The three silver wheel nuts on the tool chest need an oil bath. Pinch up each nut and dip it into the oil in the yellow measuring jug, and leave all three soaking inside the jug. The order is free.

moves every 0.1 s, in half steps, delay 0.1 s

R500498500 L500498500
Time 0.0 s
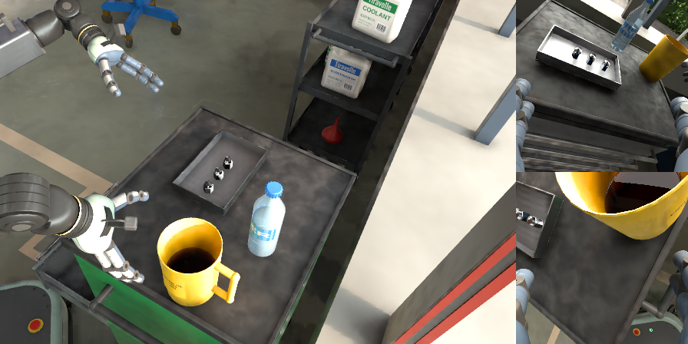C549 R464662345541584535501538407126t500425646i512574647m488574647e417621321 L445656443572537441457457421126t500575645i512426647m488426647e383640463

R500494500 L500494500
R500484500e500486500 L500484500e502484499
R500468500e500468500 L500468500e500468500
R499450498e500450500 L500448500e500450500
R499434498e500436500 L500434500e500436500
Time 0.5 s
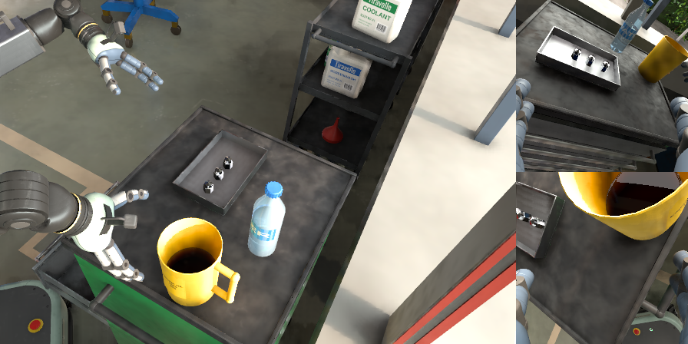C549 R464660345541584535501537407126t500425646i512574647m488574647e417620321 L445654443572537441457457421126t500575645i512426647m488426647e383638463

R499426498e500428500 L499424498e500428500
R500424500e502428499 L499426498e500428500
R500428500e500432500 L499428498e502430499
R500438500e500440500 L500438500e500440500
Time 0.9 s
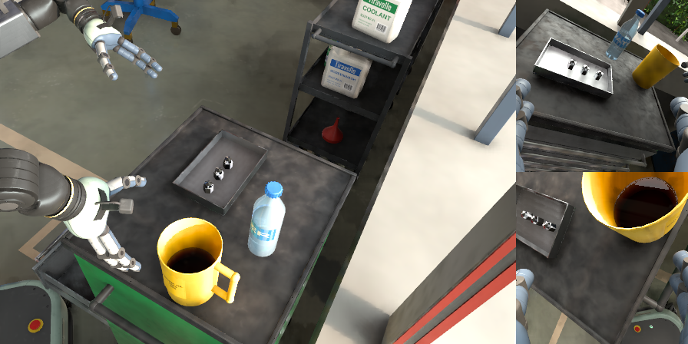C549 R464649345541584535501537407126t500425646i512574647m488574647e417609321 L445644443572537441457457421126t500575645i512426647m488426647e383627463

R500446500e500448500 L500446500e500448500
R500450500e500452500 L500450500e500452500
R500452500e500454500 L500454500e500454500
R500450500e500452500 L500450500e500450500
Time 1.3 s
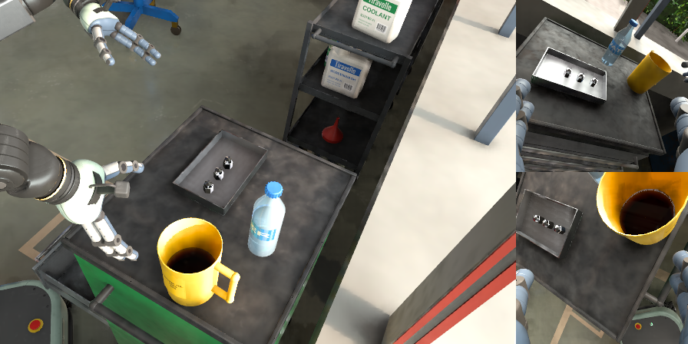C549 R464640345541584535501537407126t500425646i512574647m488574647e417600321 L445635443572537441457457421126t500575645i512426647m488426647e383619463

R500452500e500452500 L500452500e500452500
R500460500e500460500 L500460500e500458500
L500474500
hold
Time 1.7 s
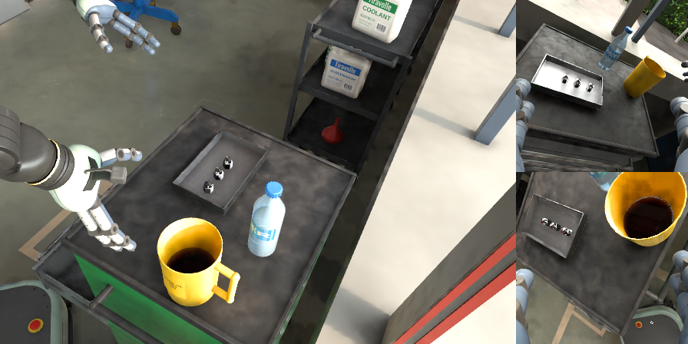C549 R464633345541584535501538407126t500425646i512574647m488574647e417593321 L445628443572537441457457421126t500575645i512426647m488426647e383611463

hold
hold
hold
Rt500506503i500497501m500497501
Rt500528509i500484506m500484506
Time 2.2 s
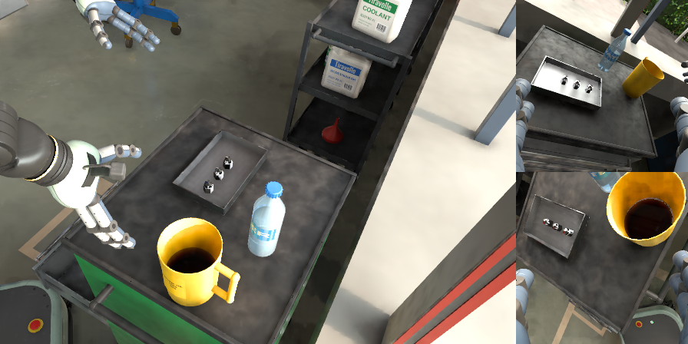C549 R464632345541584535501537407126t500425646i512574647m488574647e417592321 L445626443572537441457457421126t500575645i512426647m488426647e383610463

Rt500562509i500462510m500462510
Rt500587495i500450509m500450509
Rt500586478i500454504m500454504
Rt500557477
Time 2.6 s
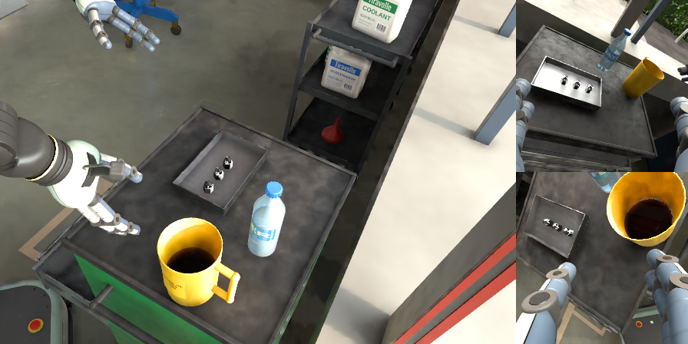C549 R464632345541584535501537407047t500480656i512544656m488544656e417592321 L445626443572537441457457421126t500575645i512426647m488426647e383610463

hold
hold
Rt500513491
Rt500495502
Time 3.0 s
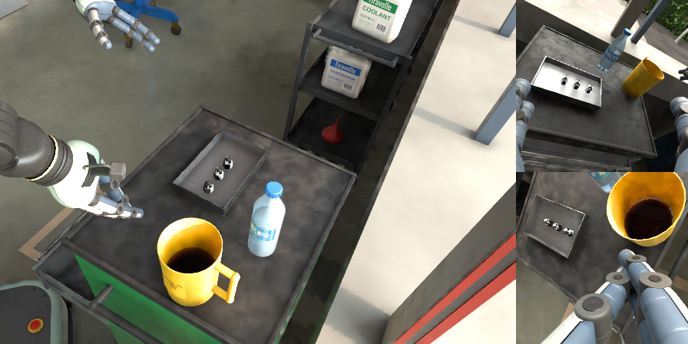C549 R464632345541584535501537407000t500522643i512525657m488525657e417592321 L445626443572537441457457421126t500575645i512426647m488426647e383610463

hold
Rt500490505
Rt500490504
Rt500490504
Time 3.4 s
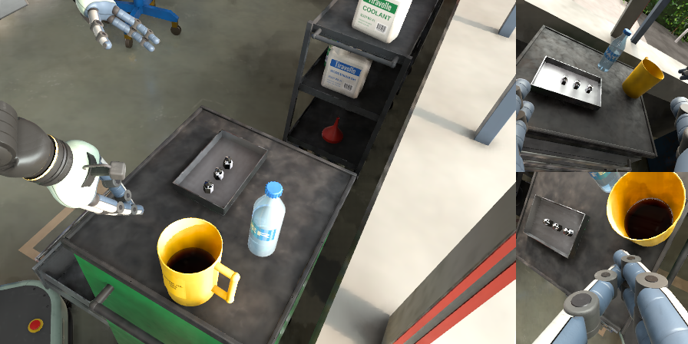C549 R464632345541584535501537407000t500514647i512519657m488519657e417592321 L445626443572537441457457421126t500575645i512426647m488426647e383610463

Rt500489504
Rt500489503
Rt500489503
Rt500489503
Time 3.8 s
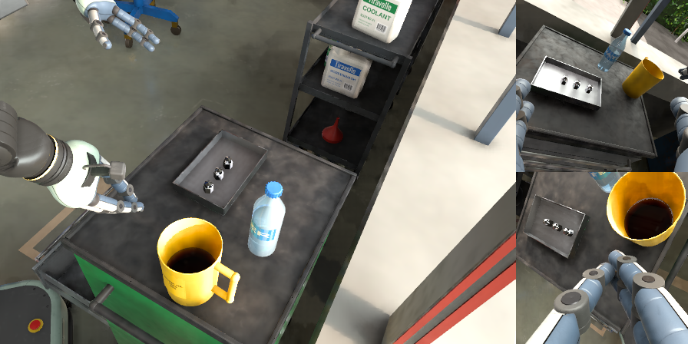C549 R464632345541584535501537407000t500502651i512514656m488514656e417591321 L445626443572537441457457421126t500575645i512426647m488426647e383610463

Rt500489502
Rt500489502
Rt500489501
Rt500490500
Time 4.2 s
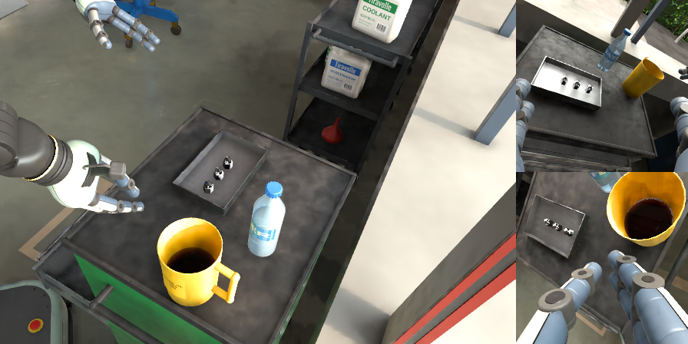C549 R464632345541584535501537407008t500489654i512514656m488514656e417591321 L445626443572537441457457421126t500575645i512426647m488426647e383610463

Rt500489500
Rt500489500
Rt500489499
Rt500489499
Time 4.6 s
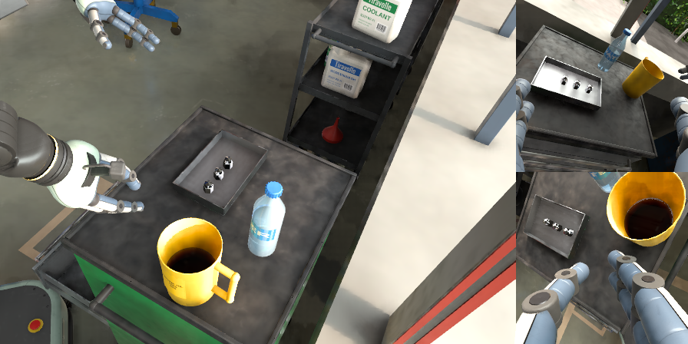C549 R464632345541584535501537407020t500477654i512514656m488514656e417591321 L445626443572537441457457421126t500575645i512426647m488426647e383610463

R499496498t500489499
Rt500489498
Rt500489498
Rt500490498
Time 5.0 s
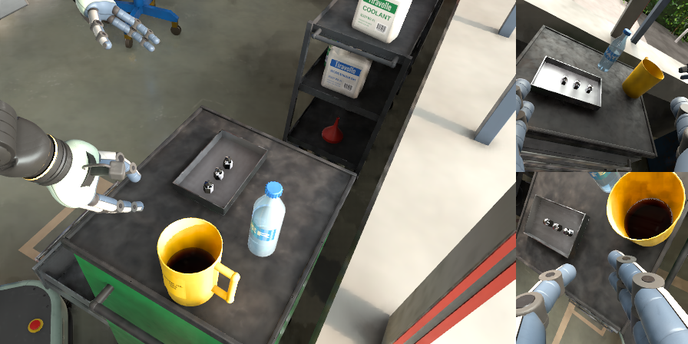C549 R464632345541584535501537407033t500464652i512514656m488514656e416591321 L445626443572537441457457421126t500575645i512426647m488426647e383610463

Rt500492498
Rt500496498
Rt500500499
R501500502500498500500t500503499
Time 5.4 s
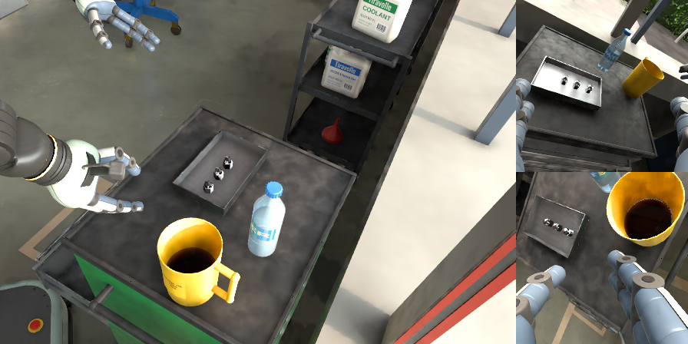C549 R463631345541584535501537407042t500455650i512514656m488514656e416591321 L445626443572537441457457421126t500575645i512426647m488426647e383610463

R506508512496492497500t500505499
R516518526494484492500t500507498
R524530542489474488500t500508497
R530538552485466485500t500508497
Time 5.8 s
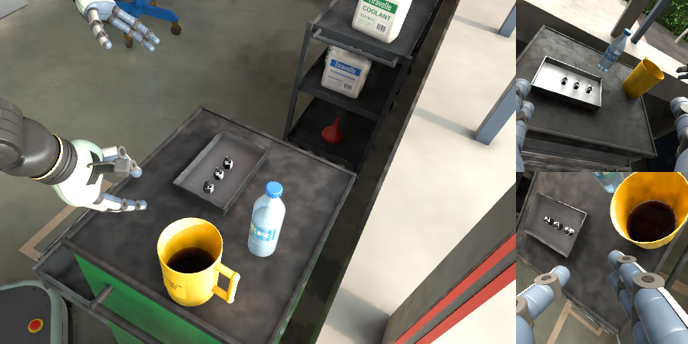C549 R465633347541584535506536407036t500461648i512514656m488514656e417592322 L445626443572537441457457421126t500575645i512426647m488426647e383610463

R532542562484460482500
R534546566483458480500
R535546567483456480500
R537548566481456481500t500502499
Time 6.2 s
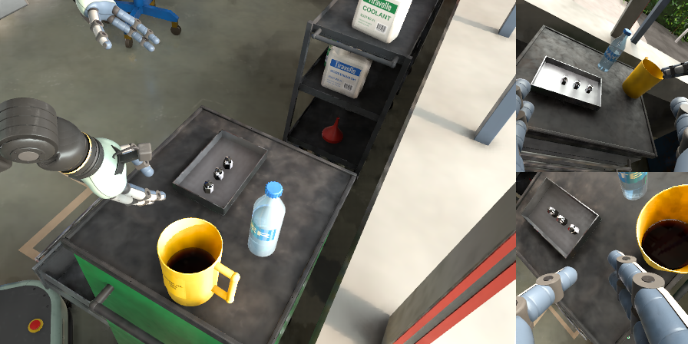C549 R470640356541584536529526408029t500468646i512514656m488514656e421597328 L445626443572537441457457421126t500575645i512426647m488426647e383610463

R538548568481456481500t500503499
R538548568483456480500t500503498
R538548568483456480500
R535548567483456480500
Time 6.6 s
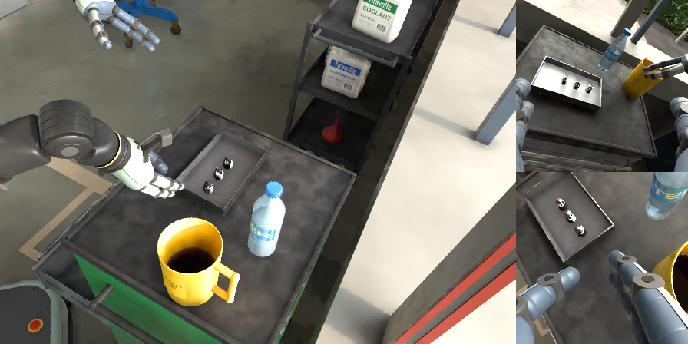C549 R476648367541583537552512415026t500471644i512514656m488514656e427604337 L445626443572537441457457421126t500575645i512426647m488426647e383610463

R536548569483456480500t500501500
R538548568483456480500
R539548570483458480500
R540548572481458481500
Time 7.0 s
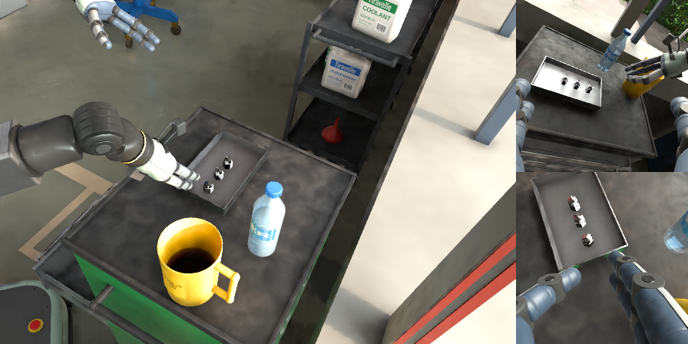C549 R482655377541582539571498430026t500472644i512514656m488514656e433610345 L445626443572537441457457421126t500575645i512426647m488426647e383610463

R540546576483458480500
R544546579483458480500t500499500
R546546584484458482500
R549548589484460482500
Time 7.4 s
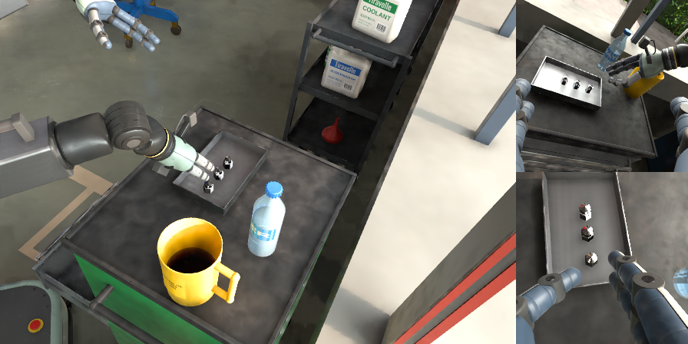C549 R488663389540582540584484448026t500471644i512514656m488514656e440616354 L445626443572537441457457421126t500575645i512426647m488426647e383610463

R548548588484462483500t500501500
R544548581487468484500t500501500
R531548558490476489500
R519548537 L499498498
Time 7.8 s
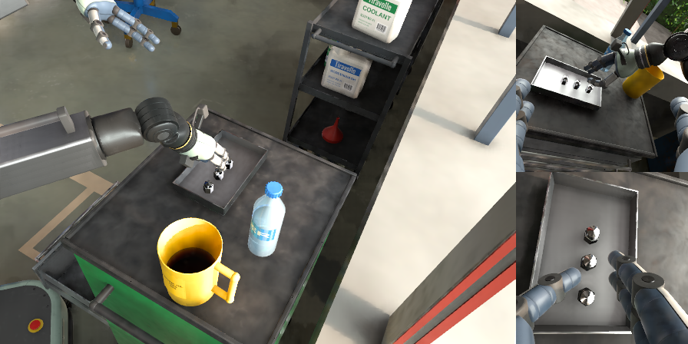C549 R496671403539582541591473467025t500472644i512514656m488514656e448622366 L445626443572537441457457421126t500575645i512426647m488426647e383610463

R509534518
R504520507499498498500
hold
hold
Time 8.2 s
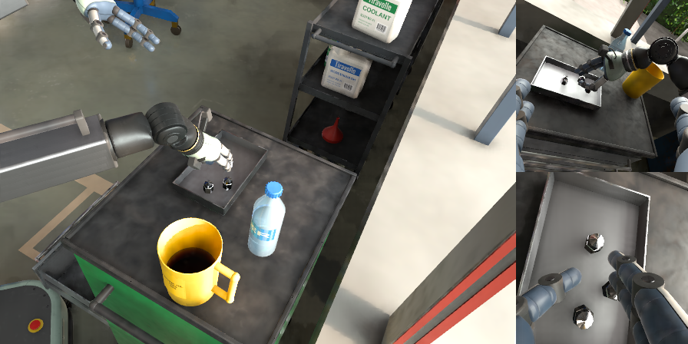C549 R498676406539582541591471472025t500472644i512514656m488514656e451627370 L445626443572537441457457421126t500575645i512426647m488426647e383610463

hold
R501498497494492497500
R502496495487484493500
R503494494481476490500
R505492493477470487500
